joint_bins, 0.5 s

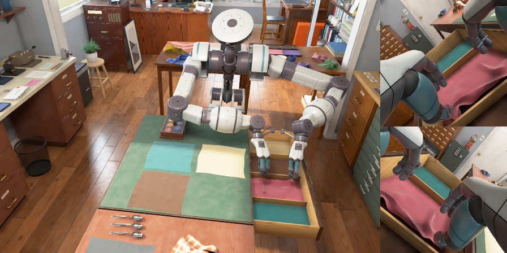R joints 110 11 -95 101 26 -81 86, 731 217 775, 22 0 -98, 96 19 21, 45, tips 21 26 153, 30 91 154, 6 91 154. L joints 83 76 -65 116 38 -42 48, 728 376 775, 22 0 -97, -96 17 -22, 44, tips 21 -26 153, 29 -90 154, 6 -90 155. Torso joints 326. Base. Camera 1984 13 1849, -83 -12 -55, -14 99 0

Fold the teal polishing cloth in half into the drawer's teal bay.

143 128 147 115 173 128 103 108 128 128 128 128 128 128 128 128 128 157 118 136 113 190 90 85 108 128 128 128 128 128 128 128 128 128 127 128 128 128
